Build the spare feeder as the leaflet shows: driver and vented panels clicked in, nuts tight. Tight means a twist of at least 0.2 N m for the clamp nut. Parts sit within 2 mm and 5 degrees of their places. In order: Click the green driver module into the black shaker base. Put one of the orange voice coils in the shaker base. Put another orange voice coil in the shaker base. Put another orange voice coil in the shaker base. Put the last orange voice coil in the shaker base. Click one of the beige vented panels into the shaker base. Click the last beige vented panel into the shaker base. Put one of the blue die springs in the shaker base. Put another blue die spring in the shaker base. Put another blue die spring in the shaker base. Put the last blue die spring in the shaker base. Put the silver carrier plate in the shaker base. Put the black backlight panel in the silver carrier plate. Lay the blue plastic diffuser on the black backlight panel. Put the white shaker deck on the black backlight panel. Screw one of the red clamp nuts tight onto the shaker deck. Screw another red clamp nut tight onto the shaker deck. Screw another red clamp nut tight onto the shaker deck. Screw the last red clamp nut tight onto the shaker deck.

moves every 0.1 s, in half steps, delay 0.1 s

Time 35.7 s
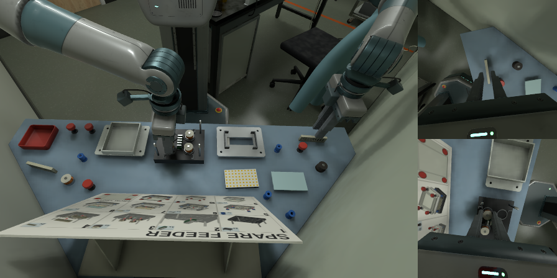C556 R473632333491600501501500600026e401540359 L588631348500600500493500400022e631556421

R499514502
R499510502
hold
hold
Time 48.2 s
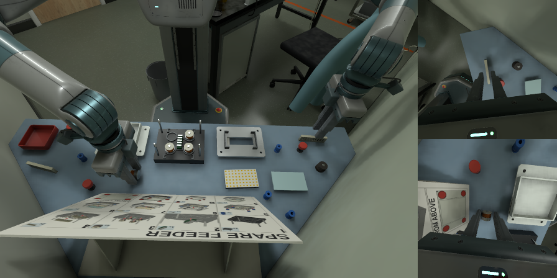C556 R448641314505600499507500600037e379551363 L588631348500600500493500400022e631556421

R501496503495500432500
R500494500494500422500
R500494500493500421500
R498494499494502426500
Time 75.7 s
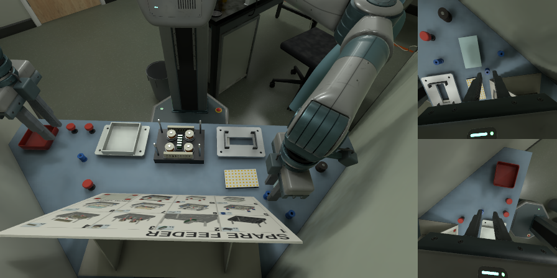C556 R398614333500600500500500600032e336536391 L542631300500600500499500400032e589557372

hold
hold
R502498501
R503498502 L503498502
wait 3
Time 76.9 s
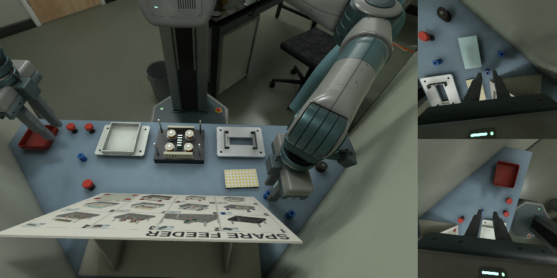C556 R399614333500600500500500600032e337536391 L543633300500600500499500400032e589557372

L501542503
L501534503
L501522503
L499512502
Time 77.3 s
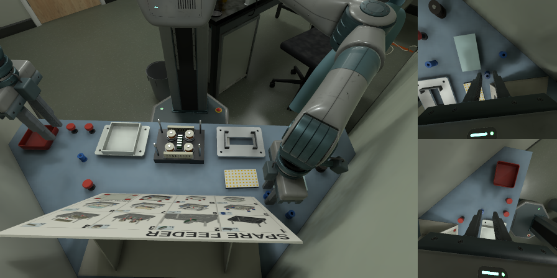C556 R399614333500600500500500600032e337536391 L543639300500600500499500400032e588561372

hold
hold
hold
L501498503500500500468
hold
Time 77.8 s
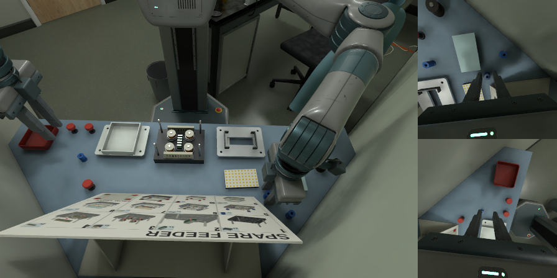C556 R399614333500600500500500600032e337536391 L542641299500600500499500400032e588562372

hold
hold
L501490503
L501478503
L488456507
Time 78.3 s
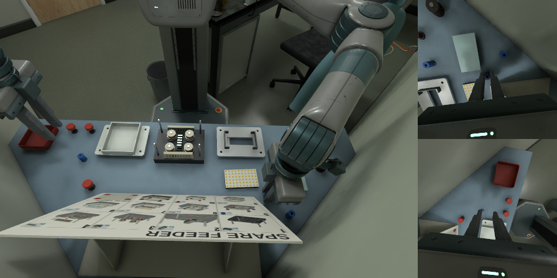C556 R399614333500600500500500600032e337536391 L542641300500600500499500400016e588562372

L469436513
L441426523
L415426534
L392434543
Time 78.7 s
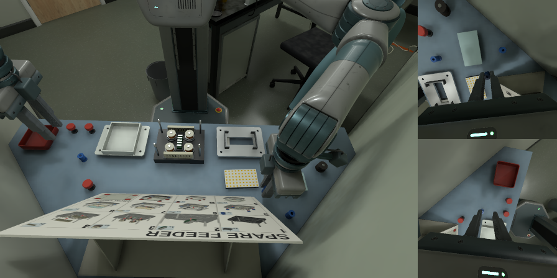C556 R399614333500600500500500600032e337536391 L538632301500600500499499400016e588558371

L379446549
L372454552
L369460552e435478468
L369462552e426474467
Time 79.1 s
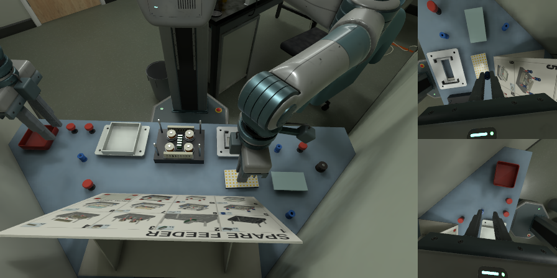C556 R399614333500600500500500600032e337536391 L520623308500600499499499400016e581553368

Re506498494 L369462552
L370464555502502501500
R502496501 L371460553
L371466553
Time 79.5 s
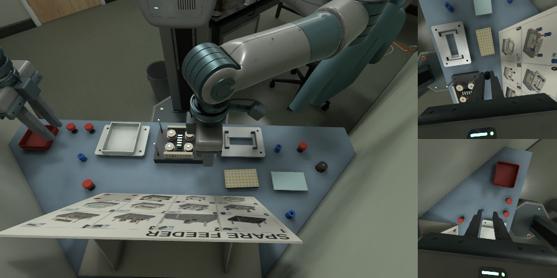C556 R398614333500600500500500600032e337536391 L498617316500600500499500400016e570548363

L369470552
L375478551
L383492549
L406508540
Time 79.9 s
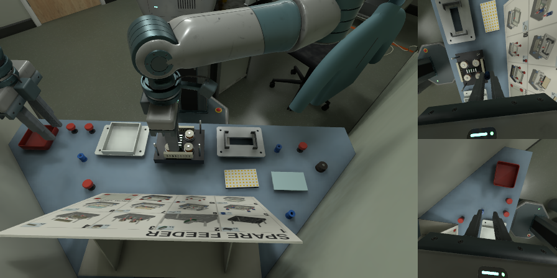C556 R399614333500600500500500600032e337535391 L477612324500600500498500400016e555545359

L438522528
L468526515
L488520507
hold
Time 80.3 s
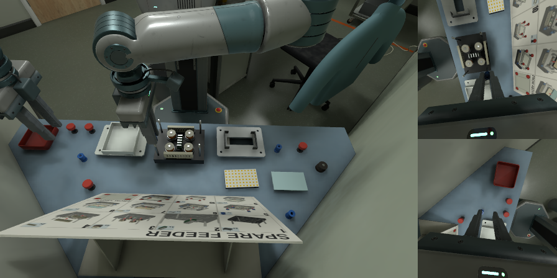C556 R398614333500600500500500600032e337535391 L464615329500600500498500400016e545546357

L501504503
hold
hold
hold
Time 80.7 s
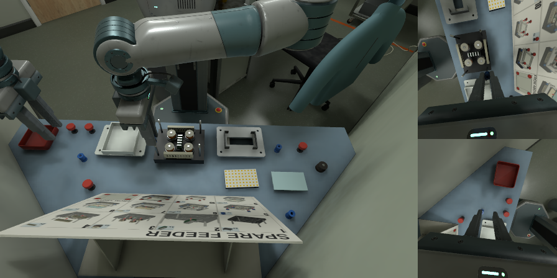C556 R398614333500600500500500600032e337535391 L464616329500600500498500400016e545547357

hold
hold
L503498502
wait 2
L502500501
L501504503
L501514503
L501524503
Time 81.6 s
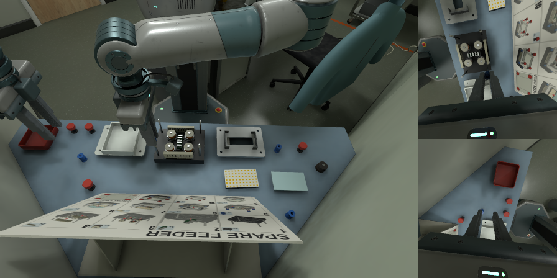C556 R398614333500600500500500600032e337535391 L464617329500600500498500400016e545548357

L502540501
L503556502
L503568502
L502570504
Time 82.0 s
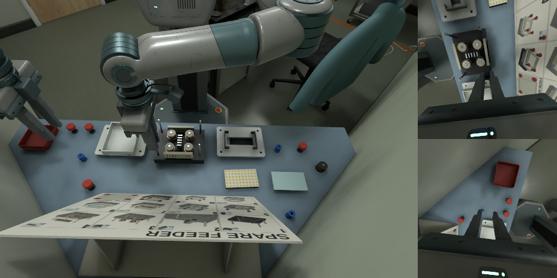C556 R398614333500600500500500600032e337535391 L464624329500600500498500400016e545551356

L501560503
L501544503
L501524503
hold
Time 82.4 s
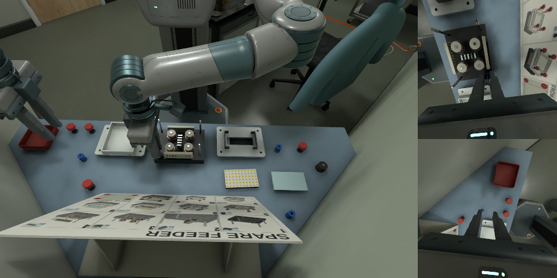C556 R399614333500600500500500600032e337535391 L464634329500600500498500400016e544557356

hold
hold
L503502502500500500512
hold
hold
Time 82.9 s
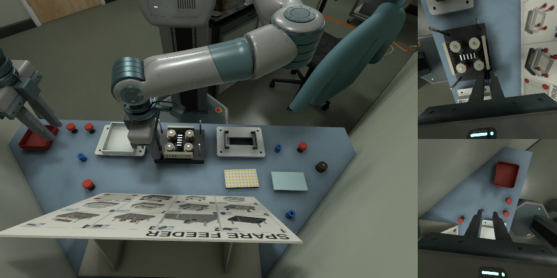C556 R398614333500600500500500600032e337535391 L464634329500600500498500400016e544558356

L502498501
hold
hold
L501490503
L501476503
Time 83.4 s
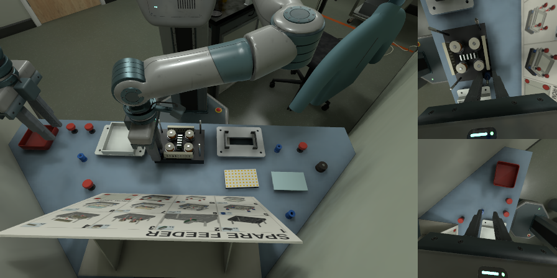C556 R398614333500600500500500600032e337536391 L464635329500600500498500400028e544558356

R504504501 L503452502
R509512497 L507422500
R520526492 L523404491500504500500
R530542484 L549400480499508497500
